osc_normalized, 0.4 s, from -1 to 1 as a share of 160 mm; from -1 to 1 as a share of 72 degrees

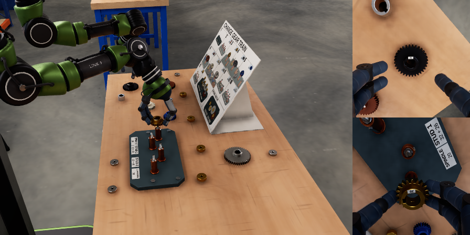R 493 4 89, -2 1 -100, -91 41 2, 34, tips 0 -26 145, 12 26 146, -12 25 146. L 393 418 77, 0 0 -100, -63 77 0, 63, tips 0 41 145, 12 -40 147, -12 -40 147. Base. Camera 469 -949 698, 7 84 -53, 99 -10 -2

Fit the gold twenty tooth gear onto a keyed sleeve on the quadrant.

[-0.001, -0.006, -0.056, 0.006, -0.003, -0.015, 0.69, 0.000, 0.000, 0.000, 0.000, 0.000, 0.000, 0.000, 0.000, 0.000, 0.000, 0.000, 0.000, 0.000, 0.000, 0.000, -0.02, 0.000, 0.000, 0.000, 0.000, 0.000, 0.000, 0.000, 0.000, 0.000, 0.000, 0.000, 0.000]
